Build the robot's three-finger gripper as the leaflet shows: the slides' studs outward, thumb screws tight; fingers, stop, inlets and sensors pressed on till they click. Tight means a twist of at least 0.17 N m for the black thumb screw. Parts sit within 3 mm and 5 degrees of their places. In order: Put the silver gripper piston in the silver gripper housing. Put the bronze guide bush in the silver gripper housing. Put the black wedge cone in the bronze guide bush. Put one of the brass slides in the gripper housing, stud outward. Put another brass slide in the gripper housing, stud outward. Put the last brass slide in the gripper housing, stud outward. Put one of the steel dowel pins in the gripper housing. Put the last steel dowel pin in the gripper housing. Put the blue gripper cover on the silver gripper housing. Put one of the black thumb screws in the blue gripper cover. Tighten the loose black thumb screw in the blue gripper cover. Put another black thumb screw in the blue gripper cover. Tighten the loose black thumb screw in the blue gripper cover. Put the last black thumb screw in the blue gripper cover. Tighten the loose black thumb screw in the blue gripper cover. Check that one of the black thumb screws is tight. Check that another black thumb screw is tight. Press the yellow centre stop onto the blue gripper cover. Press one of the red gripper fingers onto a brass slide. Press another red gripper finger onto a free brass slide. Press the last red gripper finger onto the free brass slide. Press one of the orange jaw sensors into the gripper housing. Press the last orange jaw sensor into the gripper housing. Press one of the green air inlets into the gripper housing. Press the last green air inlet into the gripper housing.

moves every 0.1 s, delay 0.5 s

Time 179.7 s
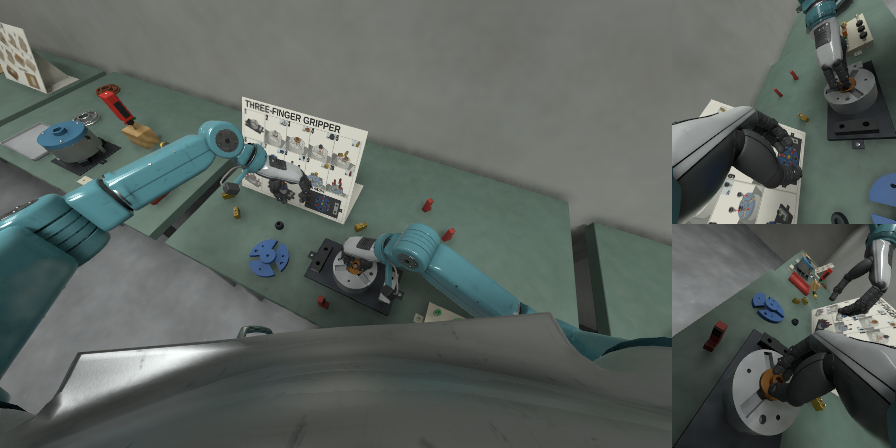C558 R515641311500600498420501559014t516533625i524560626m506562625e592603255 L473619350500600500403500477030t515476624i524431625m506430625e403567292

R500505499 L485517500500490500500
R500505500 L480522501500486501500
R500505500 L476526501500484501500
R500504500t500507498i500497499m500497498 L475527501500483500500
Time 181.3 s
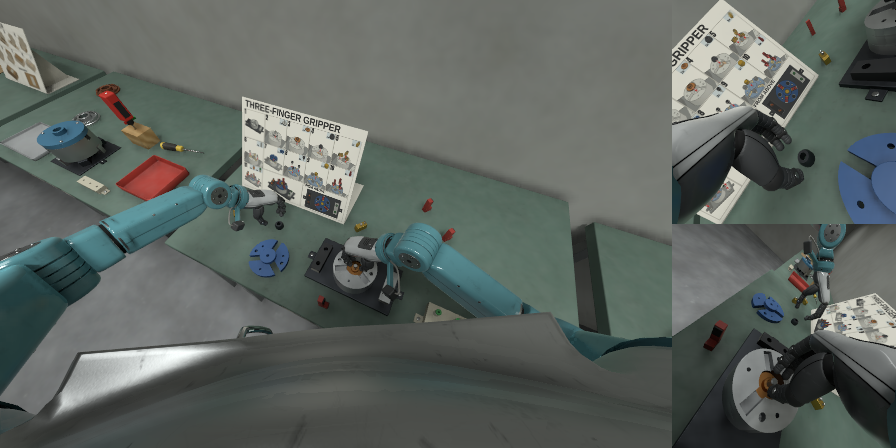C558 R516639311500600498420501560022t515529625i524565626m506566625e592603255 L452648354500600500427500431040t515481624i524426625m506425625e397577281

R549482518500507500500t500500499
R549482519500507500500
R548483518501506500500
R544484517501506500500
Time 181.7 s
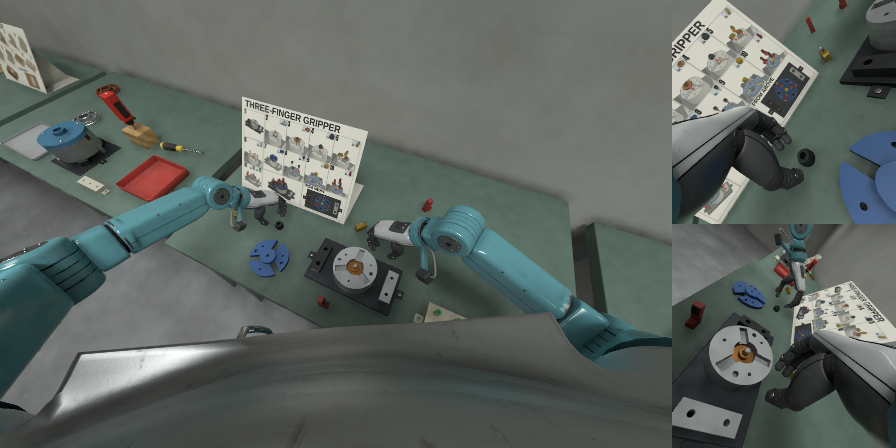C558 R535632318500600499426501567030t515524625i524569626m507570625e604596255 L452649355499600500427499431040t515481624i524426625m506425625e399577282

R534488513500505499500
R523491509500503499500
R512496504
hold
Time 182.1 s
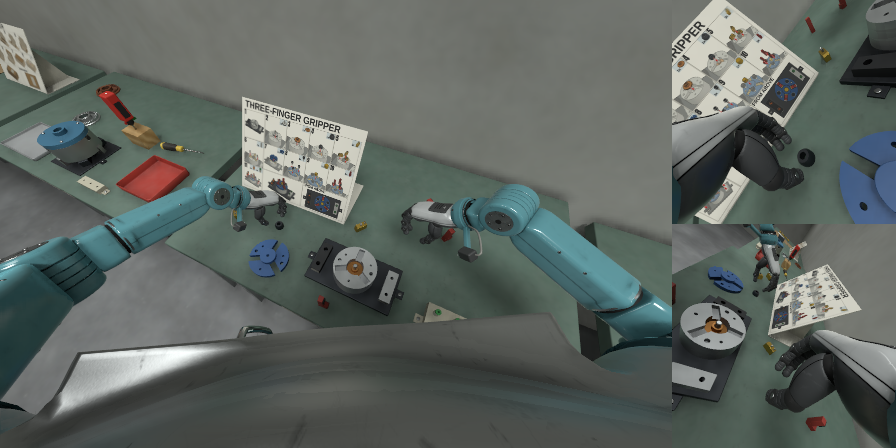C558 R556624325500600499433500574030t515524624i524569626m507569625e617585254 L452649355499600500427500431040t515481624i524426625m506425625e399577282

hold
R500500500
hold
L502503500
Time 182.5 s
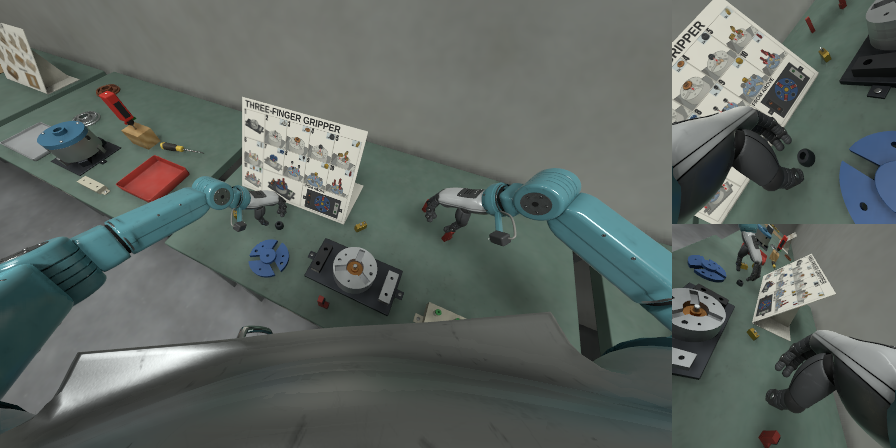C558 R569619330500600500437500578030t515524624i524569626m507569625e624576252 L452649355499600500427499431040t515481624i524426625m506425625e399577282

L505508499500499499500
L507513498
L506517498
L503517498
L502514499
L500510500
